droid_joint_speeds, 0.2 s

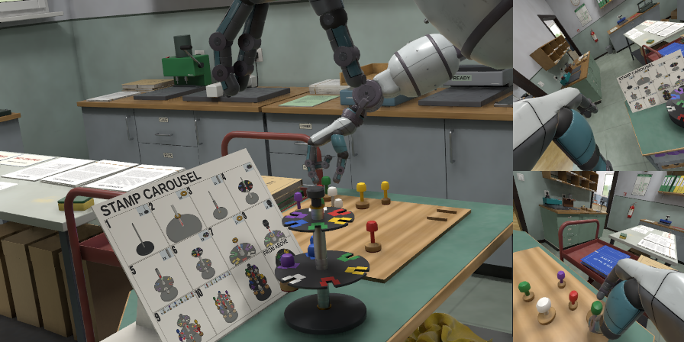R joints 108 62 -112 80 115 -26 0, 799 -422 74, -4 35 -94, 99 13 1, 20, tips 22 29 153, 23 86 155, 9 54 93. L joints 32 74 34 111 79 -103 11, 511 605 489, 0 0 -100, -100 0 0, 119, tips 21 14 152, 30 -130 154, 6 -130 154. Torso joints 497. Base. Camera 241 1377 590, 38 -89 -25, -93 -37 -10

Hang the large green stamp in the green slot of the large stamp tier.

[-0.02, 0.00, 0.01, 0.00, 0.00, 0.01, -0.01, 0.88, 0.001, 0.028, -0.004, 0.006, -0.030, 0.000, 0.000, 0.000, 0.000, 0.00, 0.00, 0.00, 0.00, 0.00, 0.00, 0.00, 0.00, 0.000, 0.000, 0.000, 0.000, 0.000, 0.000, 0.000, 0.000, 0.000, 0.000, 0.000, 0.000, 0.00]
